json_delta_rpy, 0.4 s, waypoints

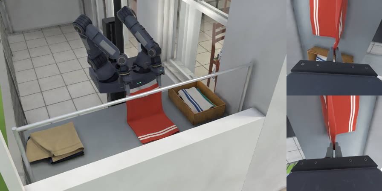R 387 -116 1014, 33 0 -94, 94 1 33, 6. L 385 111 1014, 33 0 -94, -94 -1 -33, 5. Base. Camera 1801 -671 2143, -72 34 -60, 43 90 0

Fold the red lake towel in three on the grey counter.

{"right": {"position": {"x": -26.5, "y": 0.2, "z": -26.6}, "rotation": {"roll": -0.1, "pitch": 4.3, "yaw": 0.0}, "grip": 0.06}, "left": {"position": {"x": -25.6, "y": 0.0, "z": -26.5}, "rotation": {"roll": 0.0, "pitch": 4.2, "yaw": 0.0}}, "base": {"forward": 0.0, "left": -0.1, "turn_left": 0.0}}
